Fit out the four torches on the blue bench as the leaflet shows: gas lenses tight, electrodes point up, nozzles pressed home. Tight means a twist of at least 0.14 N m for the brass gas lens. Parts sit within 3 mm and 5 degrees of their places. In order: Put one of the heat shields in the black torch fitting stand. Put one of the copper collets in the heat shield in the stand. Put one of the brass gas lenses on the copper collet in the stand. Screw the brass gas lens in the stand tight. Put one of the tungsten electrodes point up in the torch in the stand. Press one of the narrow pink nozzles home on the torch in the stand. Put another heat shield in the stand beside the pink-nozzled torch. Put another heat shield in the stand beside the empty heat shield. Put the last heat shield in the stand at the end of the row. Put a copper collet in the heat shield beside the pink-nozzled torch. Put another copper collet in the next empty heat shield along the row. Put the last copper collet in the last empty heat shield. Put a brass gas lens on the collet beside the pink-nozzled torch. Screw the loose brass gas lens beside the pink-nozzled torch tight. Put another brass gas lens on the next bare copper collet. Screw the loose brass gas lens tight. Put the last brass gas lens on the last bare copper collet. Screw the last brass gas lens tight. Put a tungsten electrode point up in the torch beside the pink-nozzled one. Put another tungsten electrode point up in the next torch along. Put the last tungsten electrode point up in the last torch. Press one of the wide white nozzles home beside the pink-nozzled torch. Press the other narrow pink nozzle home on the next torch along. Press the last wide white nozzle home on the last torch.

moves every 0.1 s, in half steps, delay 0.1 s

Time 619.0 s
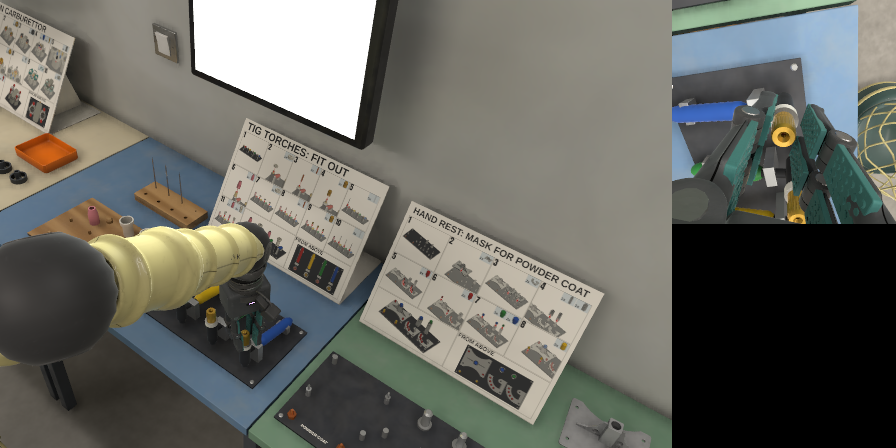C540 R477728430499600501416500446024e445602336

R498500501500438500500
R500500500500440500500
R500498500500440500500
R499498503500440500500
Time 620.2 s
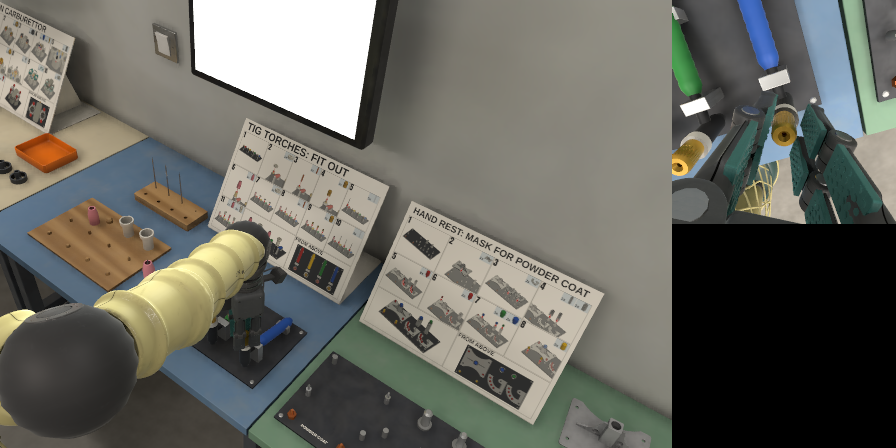C540 R477728430499600500539500408024e450615327

R500498500500440500500
R498500501500440500500
R498500501500440500500
R498498501500440500500
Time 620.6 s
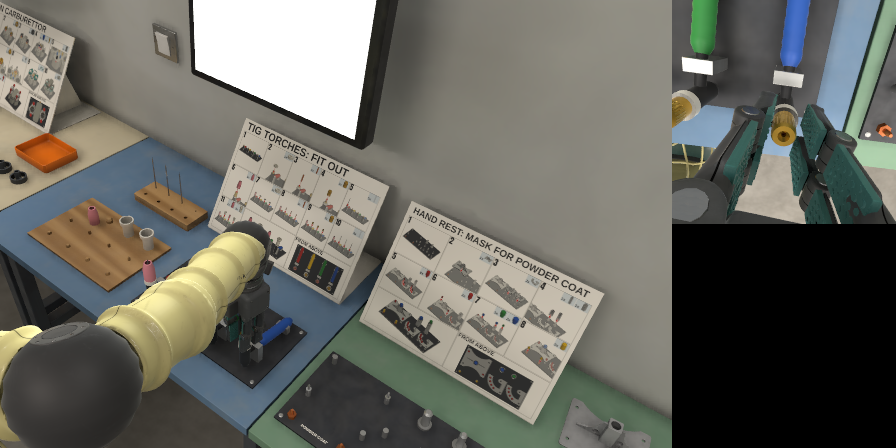C540 R477728430499600499576500435024e451619325

R498498501500440500500
R498500501500440500500
R498500501500440500500
R498500501500438500500
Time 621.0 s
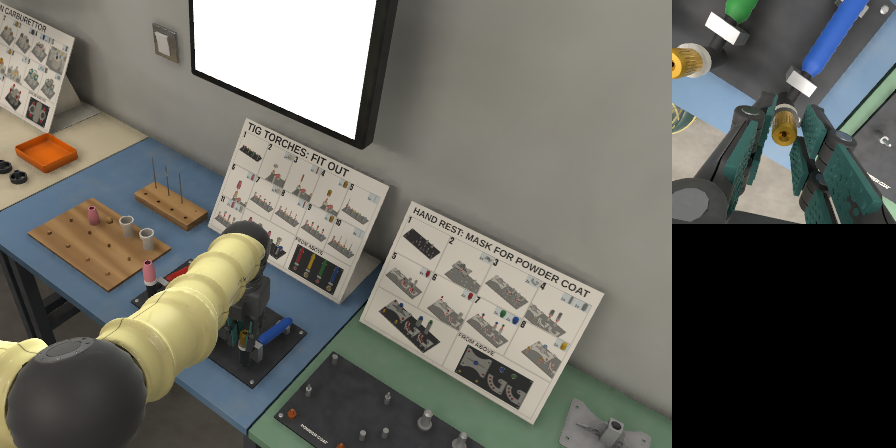C540 R477728430500600499597500476024e452622323

R498498501500438500500
R500498500500440500500
R500500500500440500500
R498500501500454500500
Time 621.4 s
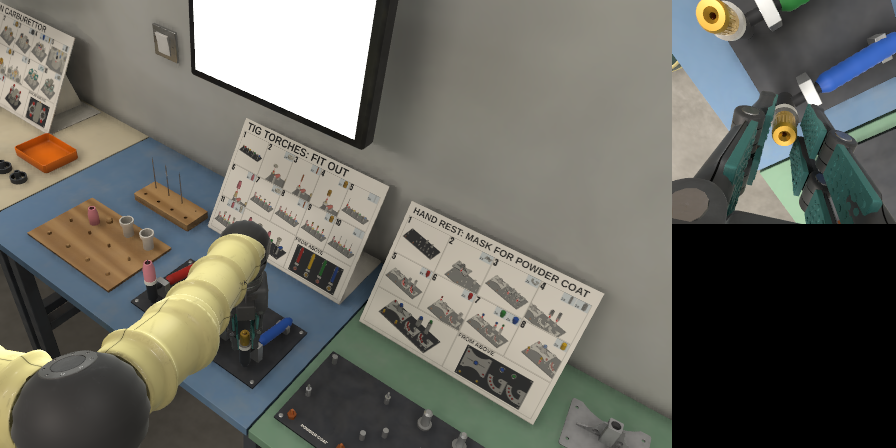C540 R477728430500600499598500522024e453625322

R498500501500478500500
hold
hold
hold
R499498503
